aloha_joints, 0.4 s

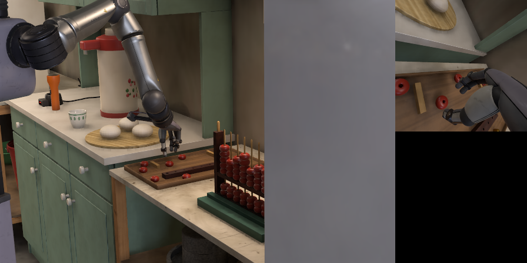R joints 112 -3 -24 113 -40 48 32, 453 -249 57, 0 0 -100, 99 17 0, 40, tips 12 13 105, 20 66 105, 5 65 105, -9 34 55. Torso joints 828. Base. Camera -1053 -1510 628, 77 59 -25, 60 -80 -3
[1.953, -0.049, -0.425, 1.970, -0.701, 0.832, 0.550, 0.50, 0.012, 0.013, 0.105, 0.020, 0.066, 0.105, 0.005, 0.065, 0.105, -0.009, 0.034, 0.055, 0.828, 0.000, 0.000, 0.000]

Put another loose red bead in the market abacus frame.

[1.934, -0.048, -0.421, 1.959, -0.686, 0.837, 0.541, 0.50, 0.012, 0.013, 0.105, 0.020, 0.065, 0.105, 0.005, 0.065, 0.105, -0.009, 0.034, 0.055, 0.828, 0.000, 0.000, 0.000]
